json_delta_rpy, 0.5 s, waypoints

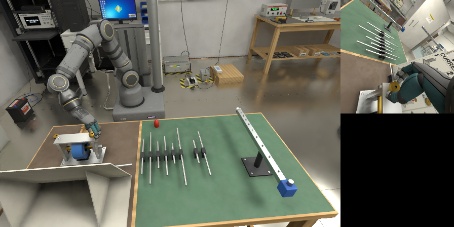R 442 -107 134, 0 0 -100, 66 75 0, 32, tips 13 17 104, 18 62 105, 4 62 105. Base. Camera 1022 159 637, -80 5 -60, 9 100 -2

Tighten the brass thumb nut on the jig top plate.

{"arm": {"position": {"x": 0.0, "y": -1.8, "z": 1.1}, "rotation": {"roll": 0.2, "pitch": -0.1, "yaw": 24.5}, "grip": 0.12, "thumb": {"thumb_x": 1.1, "thumb_y": 19.4, "thumb_z": -4.8}, "index": {"index_x": -0.5, "index_y": -13.1, "index_z": -2.5}, "middle": {"middle_x": 0.0, "middle_y": -8.3, "middle_z": -1.9}}, "base": {"forward": -0.1, "left": -0.1, "turn_left": 0.0}}
